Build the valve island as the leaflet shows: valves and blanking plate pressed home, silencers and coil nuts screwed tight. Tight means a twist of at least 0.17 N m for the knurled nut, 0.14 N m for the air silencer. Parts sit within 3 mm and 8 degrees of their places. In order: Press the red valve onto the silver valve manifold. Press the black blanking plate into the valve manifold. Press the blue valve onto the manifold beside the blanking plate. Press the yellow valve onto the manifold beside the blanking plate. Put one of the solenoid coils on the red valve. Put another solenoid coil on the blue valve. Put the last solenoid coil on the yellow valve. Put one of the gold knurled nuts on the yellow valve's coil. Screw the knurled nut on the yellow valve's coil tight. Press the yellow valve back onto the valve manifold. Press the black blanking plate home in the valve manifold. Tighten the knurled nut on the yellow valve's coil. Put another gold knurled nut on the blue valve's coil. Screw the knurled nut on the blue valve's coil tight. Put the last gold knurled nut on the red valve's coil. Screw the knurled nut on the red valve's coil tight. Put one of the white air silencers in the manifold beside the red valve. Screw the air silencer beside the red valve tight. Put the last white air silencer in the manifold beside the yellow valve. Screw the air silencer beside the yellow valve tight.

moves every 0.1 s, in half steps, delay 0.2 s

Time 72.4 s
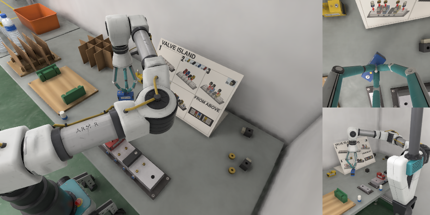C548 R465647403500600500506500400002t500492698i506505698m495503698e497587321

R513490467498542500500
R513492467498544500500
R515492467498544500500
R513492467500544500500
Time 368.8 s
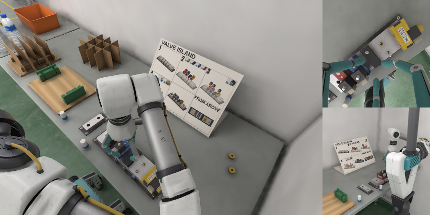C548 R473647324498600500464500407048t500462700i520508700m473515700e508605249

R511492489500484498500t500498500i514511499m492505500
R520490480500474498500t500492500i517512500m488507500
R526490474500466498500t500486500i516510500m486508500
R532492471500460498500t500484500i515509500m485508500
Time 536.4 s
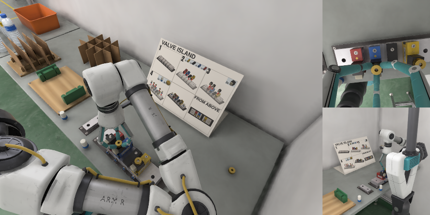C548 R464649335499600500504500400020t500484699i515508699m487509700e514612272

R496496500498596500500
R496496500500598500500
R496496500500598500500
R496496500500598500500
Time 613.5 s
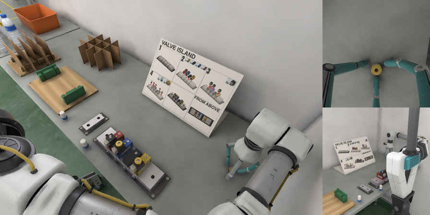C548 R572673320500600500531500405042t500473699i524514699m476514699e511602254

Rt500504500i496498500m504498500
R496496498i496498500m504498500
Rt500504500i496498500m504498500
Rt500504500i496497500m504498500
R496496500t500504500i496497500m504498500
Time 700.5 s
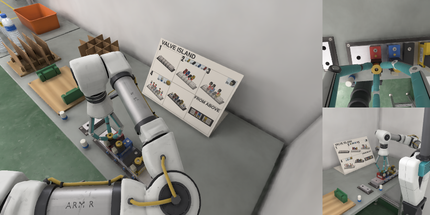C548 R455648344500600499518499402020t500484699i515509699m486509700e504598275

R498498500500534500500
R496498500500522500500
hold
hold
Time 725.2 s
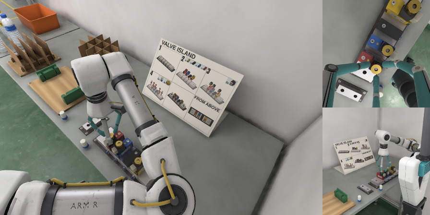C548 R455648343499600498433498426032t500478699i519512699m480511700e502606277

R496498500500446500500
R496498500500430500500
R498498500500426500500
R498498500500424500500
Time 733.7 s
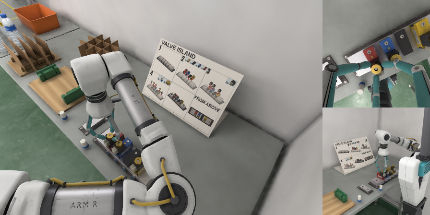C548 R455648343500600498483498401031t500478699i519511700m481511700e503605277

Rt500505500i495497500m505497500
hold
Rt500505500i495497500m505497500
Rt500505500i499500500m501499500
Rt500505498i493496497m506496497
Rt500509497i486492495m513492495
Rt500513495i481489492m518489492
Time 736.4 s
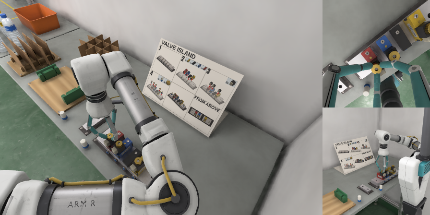C548 R455648343500600498467498406019t500484699i515507699m488510699e503600276

R498498500500516500500
R496498498500518500500m514485493e503478484
R496498498500516500500
hold
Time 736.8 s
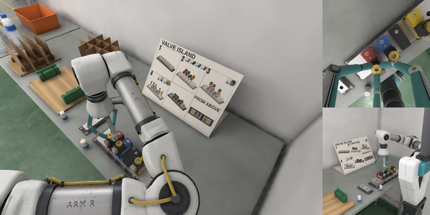C548 R455648343500600498461498408019t500484699i515507699m487509699e503598275

hold
Ri479496493
hold
hold
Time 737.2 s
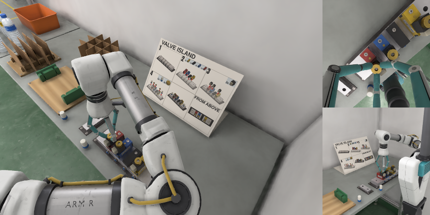C548 R455648343499600498457498410019t500484699i515507699m487509699e504597275

R498496500500504500500
R496496500500506500500i478496493m513485493e501488488
R496498500500510500500
R496498500500510498500e501480486
R496498500500510500500
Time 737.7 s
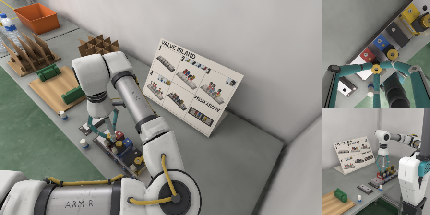C548 R455648343499600498454498411019t500484699i515508699m487509699e504595274

hold
hold
hold
hold
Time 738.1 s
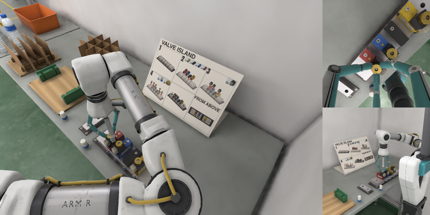C548 R455648343499600498451498413019t500484699i515507699m487509699e503594274

hold
R498498500500504498500i478497492m513484493
R498498500500508498500
R498498500500512500500
R498498500500512500500
R498498500500512500500
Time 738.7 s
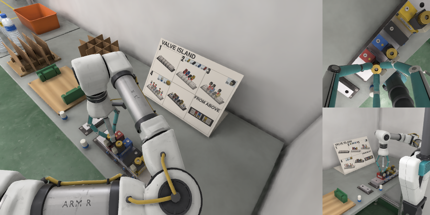C548 R455648343500600498449498414019t500484699i514508699m487509699e504594274

hold
hold
hold
hold
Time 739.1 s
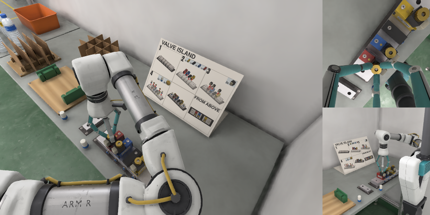C548 R455648343499600498444498417019t500484699i514508699m486509699e503594274

hold
Rt501512496i478498493m513482493
R498498500500504500500
R498498500500506500500
R498498500500508500500
R496498500500508500500t501512496i483491494m516487493
Ri485488493m518493493
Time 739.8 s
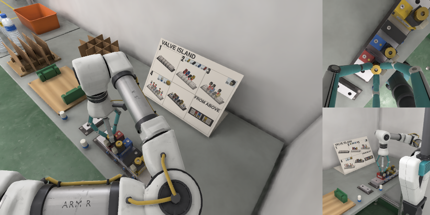C548 R455648343499600498443498418020t500484699i510513699m484503699e504594274

Ri485487493m519493493
hold
Ri485487493m518494494
R498498498
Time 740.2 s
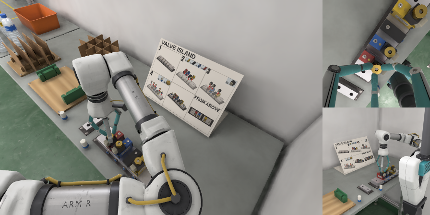C548 R455648343499600498440497420019t500484699i512512699m485504699e503594274

Ri485486493m518495494
hold
Ri485484493m519497494
hold
R498498498500504498500i486483493m519497494
R498498500500508498500
R498498500500514500500i486483493m519498494
R498498500500516500500
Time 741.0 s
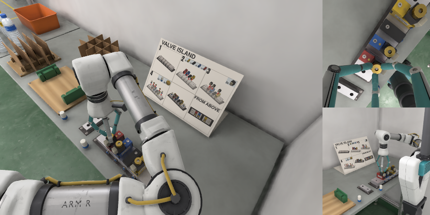C548 R455648343499600498439498421019t500484699i513510699m486505699e503594274

R498500498500518500500
R498500498500516500500
R498500498500516500500
R498500498500516500500i485484493m518498494
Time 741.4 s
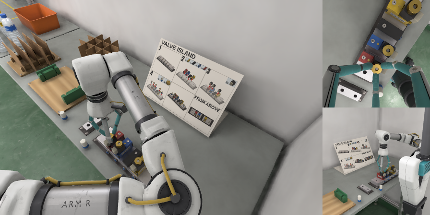C548 R454649343499600498431498428019t500484699i514509699m487507699e503594273

R498500498500514498500
hold
hold
R498500498500500500500
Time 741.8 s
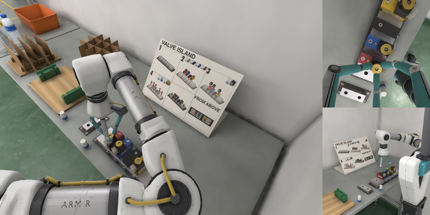C548 R454649343499600498425498434019t500484699i515508699m488508699e504594273

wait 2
R498500498500502500500
R498500498500508500500
R498498500500514500500
R498498500500516500500i483486493m516495495
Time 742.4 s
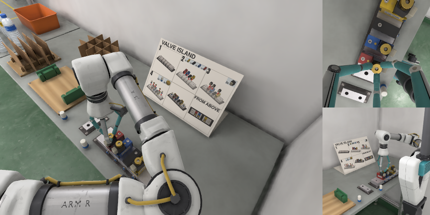C548 R454649343499600498424498435019t500484699i516508699m488508699e504594273

R498498500500516500500
R498498498500516500500
R498498498500518500500i481488492
R498500498500518500500t501512496m514493494
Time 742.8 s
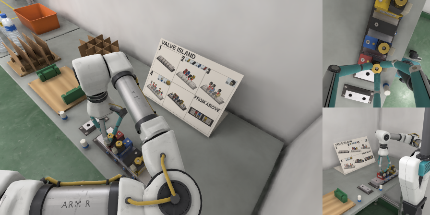C548 R454648344498600498418498443019t500484699i517507699m489509699e504594273

R498500498500514500500
Ri480490493m513492495
hold
hold
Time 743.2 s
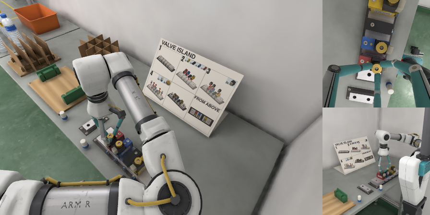C548 R454649343498600499413498451019t500484699i517506699m489510699e504594273

Rt501512497i479491493m513491495
hold
Rt501511496i479492492m512490494
hold
Rt501512496i479492492
hold
R498498500500504498500t501512497i479493493m512489495
R498498500500510498500t501512497
R496498500500514500500t501512497
R496498500500516500500t501511496i478493492
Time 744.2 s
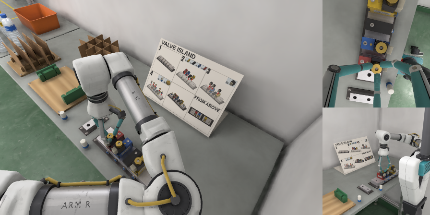C548 R455649343499600498412498452019t500484699i516507699m488509699e504594273

R498498500500516500500t501512496i478494492
R496498500500516500500t501512496m512488494
R496498500500514500500t501512496i477495492m512487494
Rt501512496m512486494
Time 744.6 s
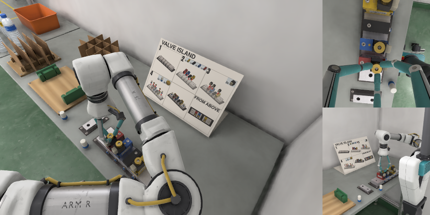C548 R455649343498600499409498460019t500484699i516506699m489510699e504594273

Rt501512496i477496492
Rt501512496m512484494
Rt501512496i477497493
Rt501512496m512483494
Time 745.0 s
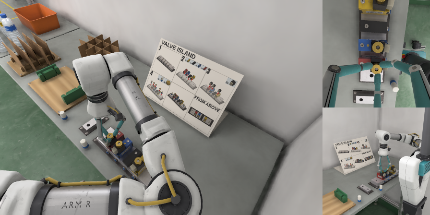C548 R455649343498600499407498464019t500484699i515506699m488510699e504594273

Rt501512496i477498493
Rt501512496
Rt501512496m513483493
Rt501512496i477498493m513482493
R496498502500504500500t501512496
R496498502500510500500t501512496i477498493m512482493
R498498502500514500500
R498498500500516500500t501513496i483490493m514485493
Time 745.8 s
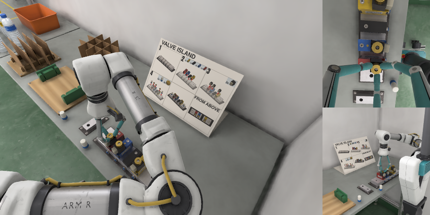C548 R454648343498600498406498466019t500484699i511512699m486507699e504594273

R498498500500516500500t501512496i483489493m516490494
R496498500500516498500
R496498500500514498500t501512496i483489493m516491494
hold
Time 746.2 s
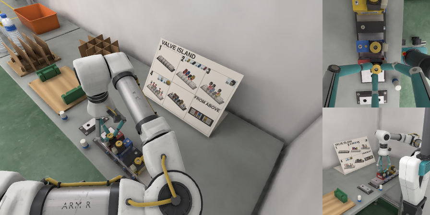C548 R454649343498600499403498475019t500484699i512511699m486506699e503594273

R498498500
hold
Rt501512496i482489493m516491494
hold
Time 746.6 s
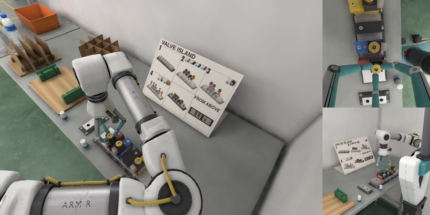C548 R454648343498600499402498478019t500484699i513510699m486506699e503594273

hold
hold
Rt501512496i483488493m515492494
R498500500
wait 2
R498500500500504500500
R498500500500510500500t501512497i483487493m515493495
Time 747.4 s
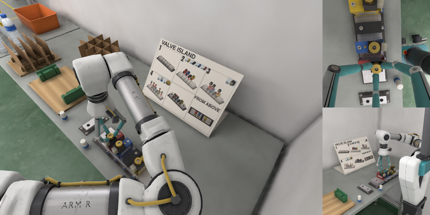C548 R455649343498600499402498478019t500484698i514509699m487507699e504594273

R498500500500514500500
R498500500502516500500
R498500500502518500500
R498500498500518500500e501494488
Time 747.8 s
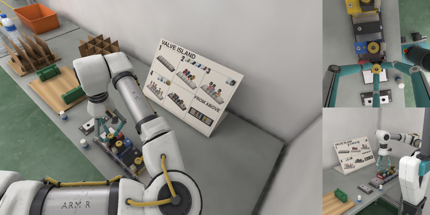C548 R455649343498600499401498485019t500484699i515509699m488508699e503594273

R496500498500518500500
R496500500500518500500
R496500498500514500500
Rt501512496m512491495
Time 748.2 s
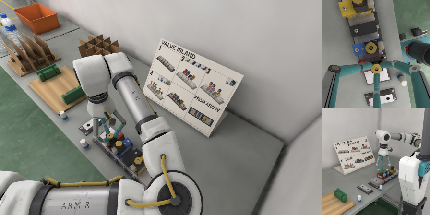C548 R454649343498600500400498495019t500484699i516507699m489508699e504593272

Rt501513496i480491493
R498500498500502500500
Rt501513496m512490495
hold
Rt501512496
Rt501512496
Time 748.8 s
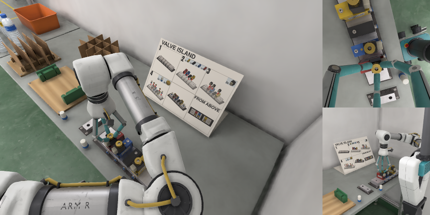C548 R454649343498600500400498499019t500484699i516507699m488508699e504593272

Rt501512496i479492493m512489495
Rt501513496
R496500498500504500500t501512496
R496500498500510500500t501512496
R496500498500516500500t501512496
R498500500500518500500t501513496m512488495
R496500500498518500500t501513496
R496500500498520500500t501513495i478493492m511487494
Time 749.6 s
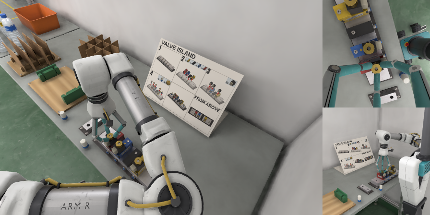C548 R454649343498600500400498505019t500484699i516507699m489509699e504593272

R496500498500516500500t501513496i478494492
Rt501513496i477495492m510486494
Rt501513496
Rt501513496i477496493m511485494
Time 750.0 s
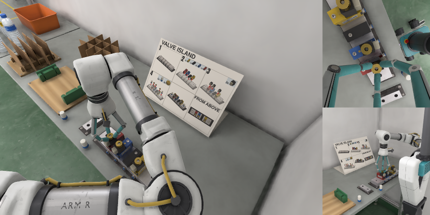C548 R454649344498600500401498514019t500484699i516506699m489509699e504593272

R498498502
Rt501513496i479496493m513483493
Rt501513496
Rt501513496m512483494
Rt501513496
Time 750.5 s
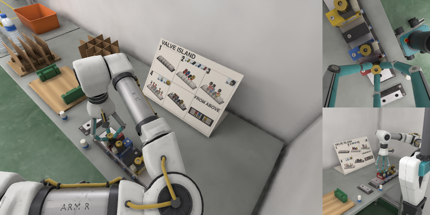C548 R454649343498600500401498515019t500484699i514508699m487510699e504593272

Rt501513496i482491493m512482493
R498498502500506498500
R498498500500510498500
R498498500500516500500
R498498500500518500500
